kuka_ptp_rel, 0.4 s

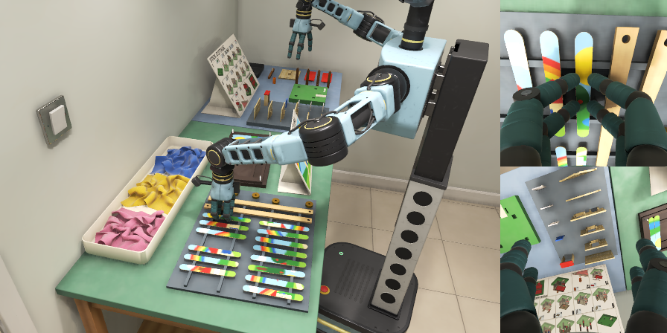R joints 90 48 -65 91 -89 115 133, 495 -252 321, 0 0 -100, 0 100 0, 112, tips 19 -66 131, 19 66 131, -19 66 131, -19 -66 131. L joints 73 83 -98 91 -93 65 -62, 409 487 30, 0 0 -100, 33 -95 0, 7, tips 19 12 130, 19 -12 130, -19 -12 130, -19 12 131. Torso joints 712. Base. Camera -69 1231 798, 39 -74 -56, -88 -48 2

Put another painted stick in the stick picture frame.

R: PTP_REL {A1 -0.01, A2 0.06, A3 0.02, A4 0.03, A5 0.01, A6 0.00, A7 -0.02}
L: PTP_REL {A1 0.78, A2 0.74, A3 0.73, A4 1.16, A5 -0.12, A6 1.53, A7 0.37}
L: GRIP(0.0)
L: SET_thumb({thumb_x 0.0, thumb_y -3.5, thumb_z -1.1})
L: SET_index({index_x 0.0, index_y 4.0, index_z -0.8})
L: SET_middle({middle_x 0.0, middle_y 4.0, middle_z -0.9})
L: SET_ring({ring_x 0.0, ring_y -3.9, ring_z -1.2})
